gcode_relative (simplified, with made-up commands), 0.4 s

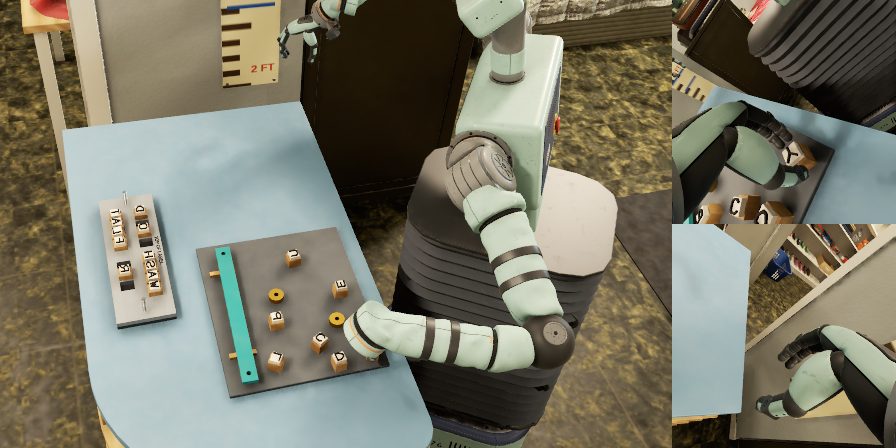R 542 -171 163, 0 1 -100, 100 0 0, 47, tips 12 10 104, 17 70 105, 4 69 105. L 162 459 40, 0 0 -100, -17 99 0, 33, tips 13 -17 104, 18 -62 105, 4 -62 105. Base. Camera 41 1379 1308, 16 -67 -72, -95 -31 8

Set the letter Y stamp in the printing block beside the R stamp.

T1 G91 G1 X0.0 Y0.0 Z0.0 A0.0 B0.0 C0.0 S46.9
T2 G91 G1 X-0.1 Y-0.6 Z-6.3 A0.2 B0.3 C0.0 S33.1
